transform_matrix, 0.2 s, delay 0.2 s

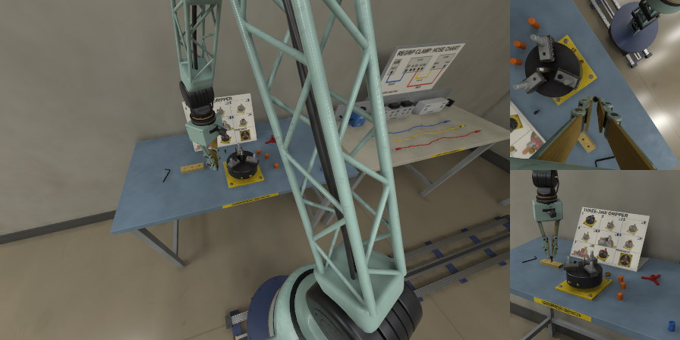R 648 231 164, 1 1 -100, -74 67 0, 12. Camera 56 190 745, 65 -17 -74, -26 -97 0
matrix: -0.671 -0.741 0.011 0.648 -0.741 0.672 0.009 0.231 -0.015 -0.002 -1.000 0.164; gripper: 0.012

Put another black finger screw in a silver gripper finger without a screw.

matrix: -0.208 -0.978 0.000 0.662 -0.978 0.208 -0.003 0.166 0.003 0.000 -1.000 0.218; gripper: 0.000
